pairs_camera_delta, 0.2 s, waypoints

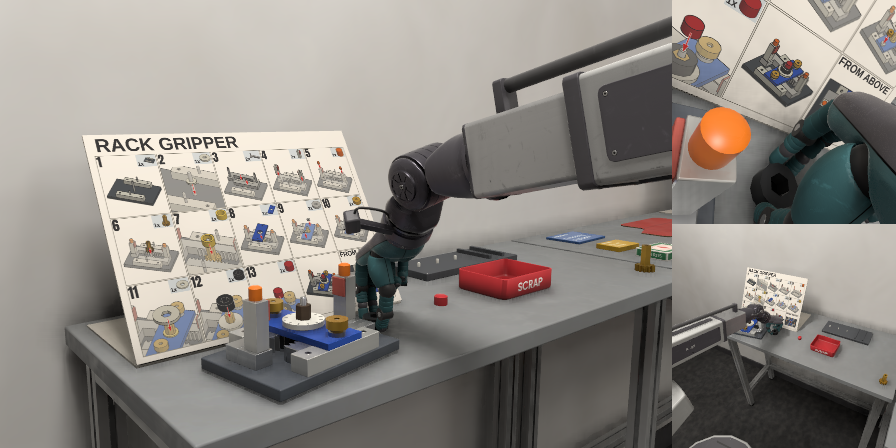R 53 126 858, -1 99 16, -31 -16 94, 31, tips 15 23 122, 23 69 123, 7 69 123, -7 28 65, -17 30 57. Camera 280, -1 -99 -16

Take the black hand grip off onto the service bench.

position x=+1 y=-26 z=-6 rotation rx=-0.1 ry=+0.5 rz=+0.1 grip=+13 thumb thumb_x=+0 thumb_y=-7 thumb_z=+0 index index_x=+0 index_y=+9 index_z=+0 middle middle_x=+0 middle_y=+9 middle_z=+0 ring ring_x=-1 ring_y=+1 ring_z=+6 little little_x=+0 little_y=+0 little_z=+6
